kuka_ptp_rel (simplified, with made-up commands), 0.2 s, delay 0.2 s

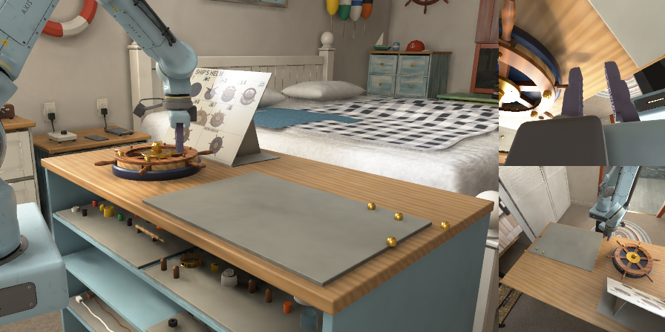R joints -44 36 -25 105 7 52 14, 507 222 106, 0 -1 -100, -33 -94 1, 24. Torso joints 505. Base. Camera 95 -767 332, 51 82 -25, 85 -52 1

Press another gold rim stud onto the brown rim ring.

PTP_REL {A1 6.72, A2 0.22, A3 0.54, A4 -0.66, A5 -0.73, A6 0.45, A7 -6.08}
